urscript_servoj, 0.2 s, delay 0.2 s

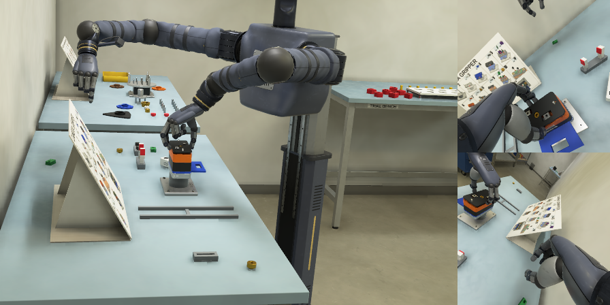R joints 96 59 -94 84 118 -63 -44, 579 -289 1088, 0 0 -100, 45 89 0, 10, tips 16 29 125, 15 65 125, 7 44 74, -10 40 66, -21 39 60. L joints 96 24 -111 126 45 -67 90, 422 -9 988, -1 0 -100, -90 44 0, 51, tips 15 -10 124, 24 -76 125, 6 -76 126, -10 -43 56, -22 -42 51. Torso joints 755. Base. Camera 1465 1550 1490, -60 -76 -27, -79 60 8
servoj([1.6739, 1.0362, -1.6374, 1.4643, 2.0535, -1.1048, -0.7702]) # right
rq_move(228) # right
set_thumb([0.016, 0.029, 0.125]) # right
set_index([0.015, 0.065, 0.125]) # right
set_middle([0.007, 0.044, 0.074]) # right
set_ring([-0.010, 0.040, 0.066]) # right
set_little([-0.021, 0.039, 0.060]) # right
servoj([1.6785, 0.4199, -1.9331, 2.2043, 0.7797, -1.1759, 1.5793]) # left
rq_move(118) # left
set_thumb([0.015, -0.010, 0.124]) # left
set_index([0.024, -0.076, 0.125]) # left
set_middle([0.006, -0.076, 0.126]) # left
set_ring([-0.010, -0.043, 0.056]) # left
set_little([-0.022, -0.042, 0.051]) # left
set_torso([0.755])
set_base([0.000, 0.000, 0.0000])

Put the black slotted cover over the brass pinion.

servoj([1.6739, 1.0371, -1.6374, 1.4653, 2.0535, -1.1047, -0.7701]) # right
rq_move(227) # right
set_index([0.015, 0.064, 0.125]) # right
set_ring([-0.010, 0.040, 0.065]) # right
servoj([1.6724, 0.4210, -1.9363, 2.2033, 0.7713, -1.1753, 1.5806]) # left
rq_move(158) # left
set_thumb([0.016, -0.022, 0.124]) # left
set_index([0.023, -0.070, 0.125]) # left
set_middle([0.007, -0.070, 0.124]) # left
set_little([-0.021, -0.042, 0.051]) # left
